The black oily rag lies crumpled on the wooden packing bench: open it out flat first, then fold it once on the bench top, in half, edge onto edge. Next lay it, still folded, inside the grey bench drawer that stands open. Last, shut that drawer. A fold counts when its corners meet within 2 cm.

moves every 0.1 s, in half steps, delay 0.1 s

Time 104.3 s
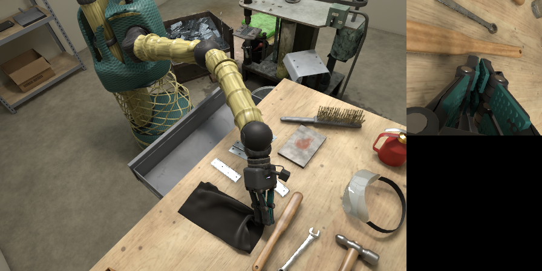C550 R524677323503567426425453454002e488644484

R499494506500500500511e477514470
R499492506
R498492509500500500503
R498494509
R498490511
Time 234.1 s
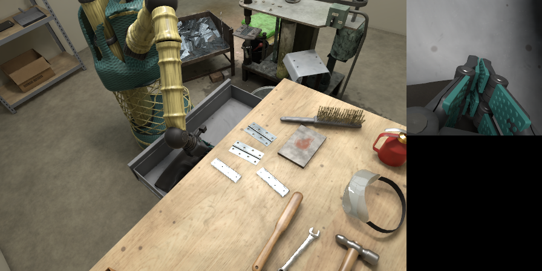C550 R483719412546585527551500414002e453591487

hold
hold
R498496500500500500510
R496494499500500500508
R495494497
R498494499500500500505
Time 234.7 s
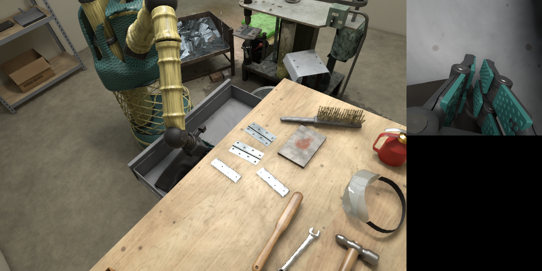C550 R482718411546585527551500414010e452591487

R500492500
R500488500500500500506
R498478499
R495468497500500500506
R491466496499504502500
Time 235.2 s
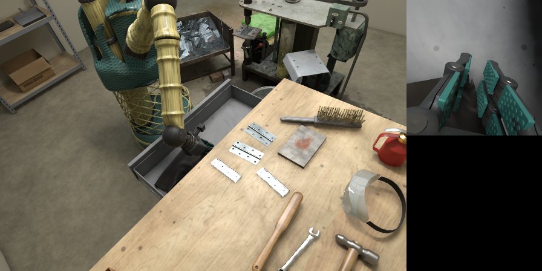C550 R482715410546585527551500414024e452590488

R489468496499510502505
R488474494499518504500
R484478493497526507507
R482482494498530509500
R482480494498532509505e516486535
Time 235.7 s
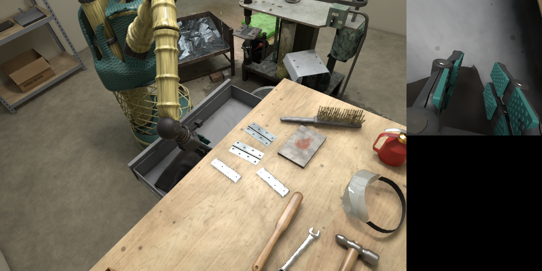C550 R478707408545587517533501406039e455586496

R480480492496530509500e518490533
R482482492496528509503e522494532
R487486495498524509500
R487490497499520506500
R491492498499514504500
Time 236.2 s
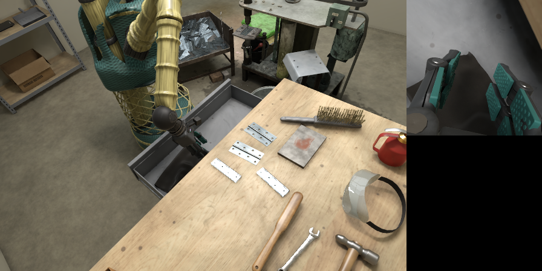C550 R473703407542591504509501400048e460584503

R493492497499508502500
R498496499499504502500
R498498500500502500503
hold
hold
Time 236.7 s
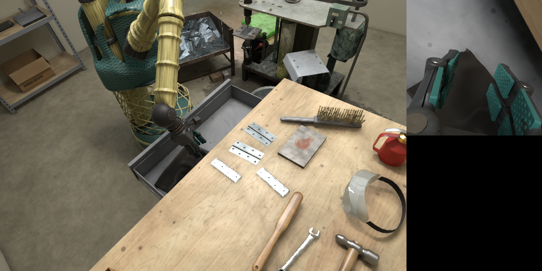C550 R473702406541591502505500400051e461584505

hold
hold
R498500499498504499500
R495498495497510497496
R492496492495514495500
R491496488494518493493
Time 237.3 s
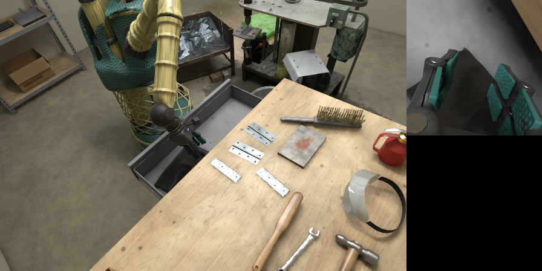C550 R472702405543590498498498400047e460583505

R488496482492522492500
R485498481491526488496
R485496479489530486500
R483496479489532488497
R485496479489532488500
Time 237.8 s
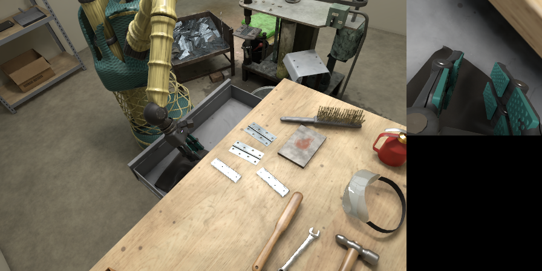C550 R468702399549584478472492404037e456580505

R485496479489532488497
R482496477489532488500e480486501
R484496477489530486496
R484496477489530486500
R484500477489532488497
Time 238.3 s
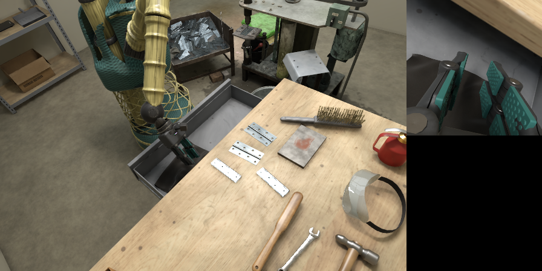C550 R463701392550575456445488418029e451577505

R485500479489532488500
R482500473489530488500
R475506453492520492500e504520472
R468514432497510497500e485526444
R463522420e478532431
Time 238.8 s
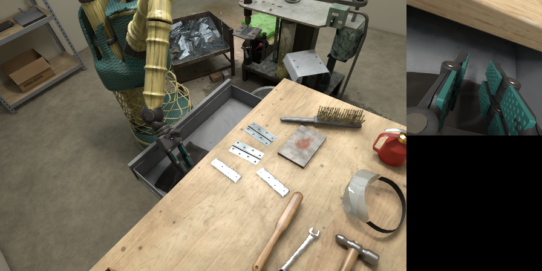C550 R457703381544567441427489433026e452581499

R470524423e478536431
R479524437e483534442
R487522452e490532455
R497520470e497526470
R503516485e501520479
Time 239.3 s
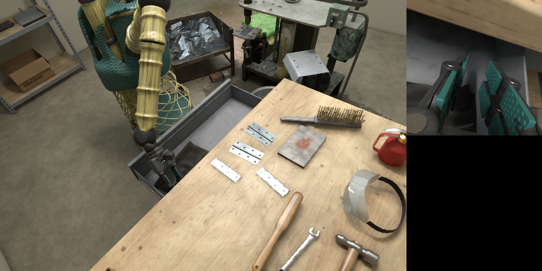C550 R452710365544568441427489432026e448588486

R503506497e502510489
hold
hold
R499492506
hold
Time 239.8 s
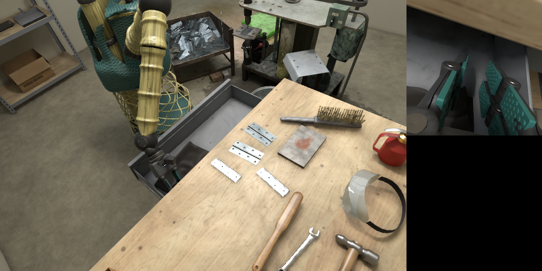C550 R453712363544567441427489433026e448589486

R501502504
R502512501
R504520499
R503528497
R505530495
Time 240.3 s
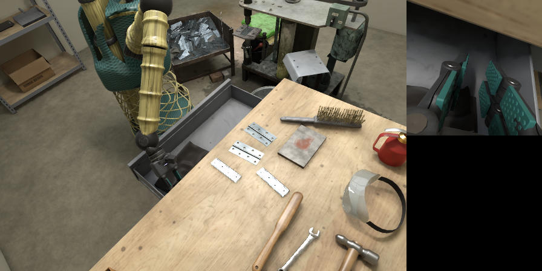C550 R453714364544567440427488433026e449592483

R504524493500500500500
R501512498500500500493
R499500504
R499494506498500500487
R501492506
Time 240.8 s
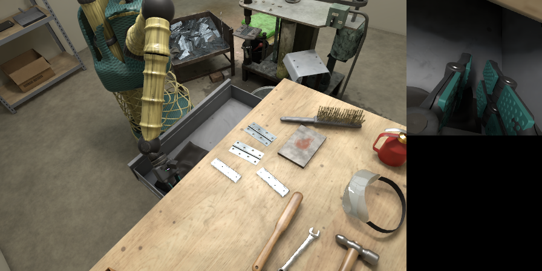C550 R454719363544567441427489433013e450594482

R502492508498500500494
R498492509
R497496507500500500495
hold
R500502500
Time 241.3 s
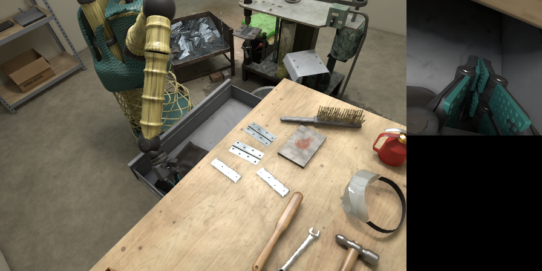C550 R454717364544567440427488433001e451593484

hold
hold
hold
hold
hold
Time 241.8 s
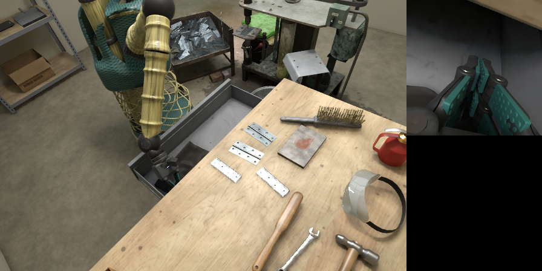C550 R454717364544567440427488433001e450594482

hold
R500500502
hold
hold
hold
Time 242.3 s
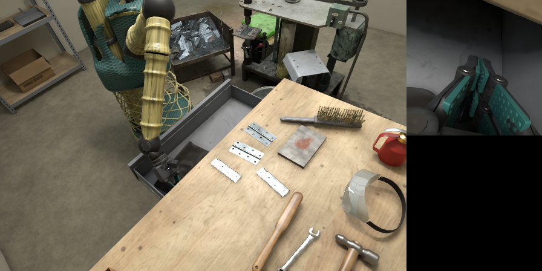C550 R454718363544567440427488433001e450595482

hold
R498492500
R492482502e488488503
R485482508e487484505
R479488515
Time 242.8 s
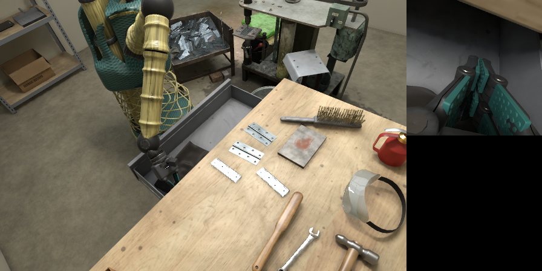C550 R452716364544567440427488433001e449593482

R483494514
R490500509
R498504499
R504506493500500500510
R507504494500500500506
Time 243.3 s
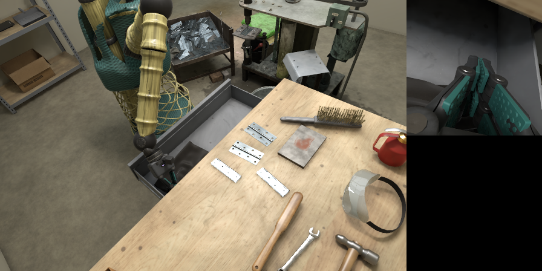C550 R450716365544567440427488433008e448593482

hold
R500494502
R499492504500500500509
R499492506
R499490506500500498511
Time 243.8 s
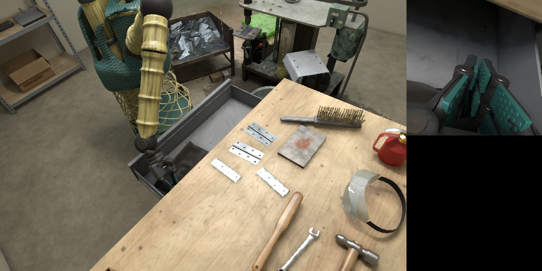C550 R451716364544567441427488433014e449592483

R497484505
R496478507498500500503
R496470509
R494462512500500502507e486482509
R488460519507500503500e479474515
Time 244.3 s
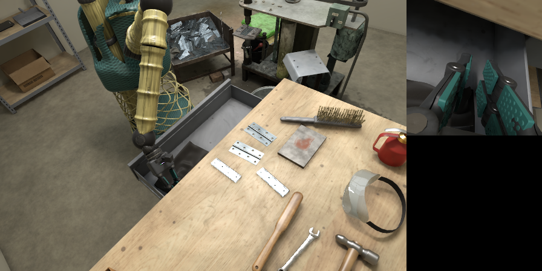C550 R450710366544567440427488433026e448588487

R480460529512500506509e484474520
R476464536515500511500e494476526
R477466540517500512506
R478472536517500512500
R480478527514498509500
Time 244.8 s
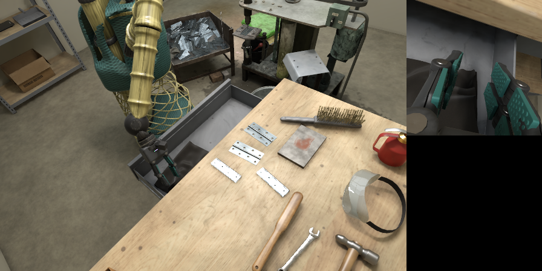C550 R444700375539577449428490432041e446581495

R485488516512498507500
R490494511
R497494507503500503500
R499494504502500501503
hold
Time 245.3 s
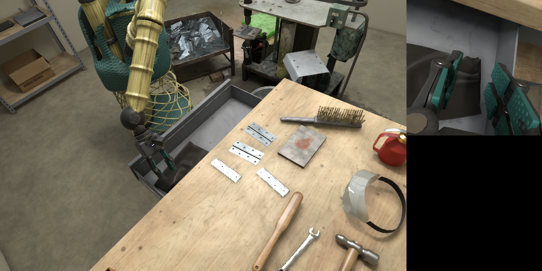C550 R441697379535582455429492430042e450580499

hold
R498502500
hold
hold
hold
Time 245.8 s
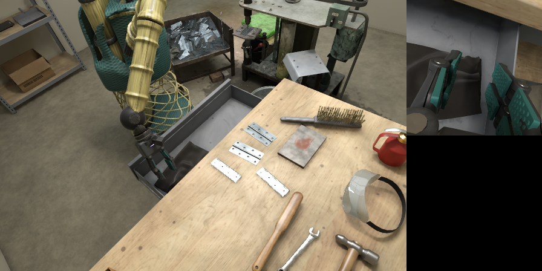C550 R441697379535582455429492430045e450580499

hold
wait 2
R500496502
R501494504
hold
hold
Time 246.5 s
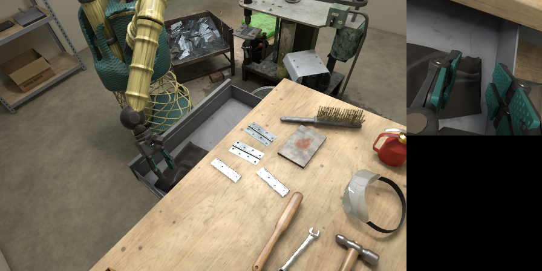C550 R442697379535582455429492430045e450580499

hold
R497490513500500500497
R492480527502498500491
R487470542504498499500
R484462557506498501492
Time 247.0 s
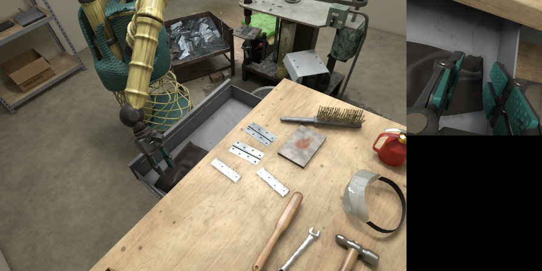C550 R441695381535582456429493430035e450578502

R483452570508496500500
R480450581510494500492e496464561
R475456588512494499500e493464565
R474464592510496500493e492466570
R476480600504496499500e484464573
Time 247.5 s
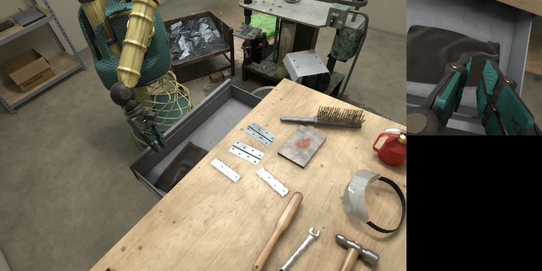C550 R435683403537586464432499427015e449568521

R475492604499498496496e496472571
R475504602497500495500e497478566
R478516600497500495495e505488558
R480536591497500495500e506494536
R485558575497500497500e526514504
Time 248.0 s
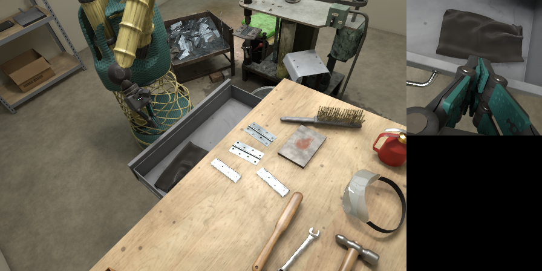C550 R429682428541583462432500426000e448562536

R493578543e547536464
R502588516e538540436
R505580503e517530432
R502564501e507524443
R501544504e505520460
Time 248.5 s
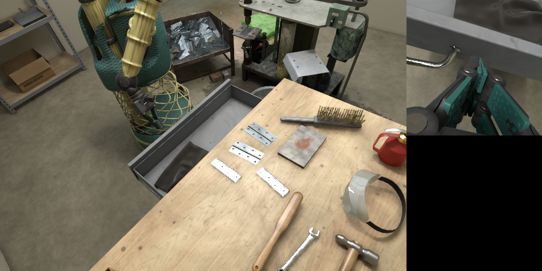C550 R427702438542582461432500426000e455569527

R503530503e504516474
R500514502
R500502500
hold
hold
